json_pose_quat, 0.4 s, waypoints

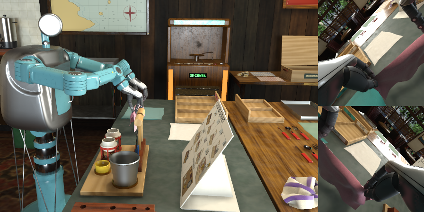R 550 -101 136, 0 -2 -100, 100 2 0, 0, tips 12 37 124, 21 48 125, 4 52 125. L 553 93 134, 1 1 -100, -100 8 0, 0, tips 17 -43 124, 21 -59 124, 4 -52 126. Base. Camera 747 -1573 601, -5 96 -28, 100 5 1
{"right": {"position": [0.550, -0.101, 0.136], "rotation": [0.006, 0.701, 0.713, -0.006], "gripper": 0.000, "thumb": [0.012, 0.037, 0.124], "index": [0.021, 0.048, 0.125], "middle": [0.004, 0.052, 0.125]}, "left": {"position": [0.553, 0.093, 0.134], "rotation": [0.007, -0.676, 0.736, 0.003], "gripper": 0.000, "thumb": [0.017, -0.043, 0.124], "index": [0.021, -0.059, 0.124], "middle": [0.004, -0.052, 0.126]}, "base": [0.000, 0.000, 0.000]}

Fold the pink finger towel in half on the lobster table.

{"right": {"position": [0.538, -0.100, 0.119], "rotation": [0.005, 0.701, 0.713, -0.008], "thumb": [0.016, 0.052, 0.119], "index": [0.020, 0.038, 0.121], "middle": [0.004, 0.048, 0.123]}, "left": {"position": [0.548, 0.093, 0.115], "rotation": [0.004, -0.676, 0.737, 0.010], "thumb": [0.017, -0.056, 0.120], "index": [0.020, -0.055, 0.123], "middle": [0.004, -0.046, 0.123]}}
